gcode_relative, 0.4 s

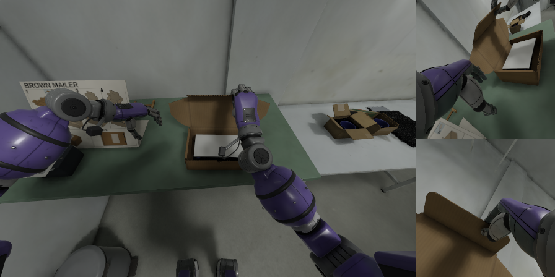R 538 -87 1101, 96 8 -27, 27 3 96, 0, tips 15 42 122, 20 54 124, 4 54 124, -12 53 122. L 485 218 996, 12 -12 -99, -70 70 -17, 73, tips 15 -3 124, 21 -91 125, 4 -91 125, -12 -91 122. Base. Head 0 51. Camera 133 0 1371, 63 0 -77, 0 -100 0

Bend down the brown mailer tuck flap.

T1 G91 G1 X-9.2 Y0.1 Z-24.6 A1.1 B-11.7 C0.2 S0.0
T2 G91 G1 X0.0 Y0.0 Z0.0 A0.0 B0.0 C0.0 S73.2
